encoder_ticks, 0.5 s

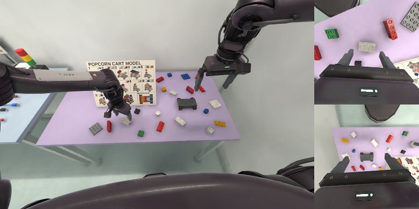R joints -22 139 34 114 -69 40 146, 436 -262 342, 0 0 -100, 0 100 0, 110. L joints 101 26 -127 90 -58 10 126, 508 149 76, 0 0 -100, 47 88 0, 80. Torso joints 721. Base. Camera 130 -9 664, 60 -7 -80, -12 -99 0
1793,3635,2434,3343,1260,2508,3712,110,3201,2339,606,3073,1384,2160,3481,80,721,0,0,2048

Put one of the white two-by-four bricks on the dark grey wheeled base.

1793,3635,2434,3343,1260,2509,3712,110,3164,2328,599,3044,1406,2146,3466,80,722,0,0,2048
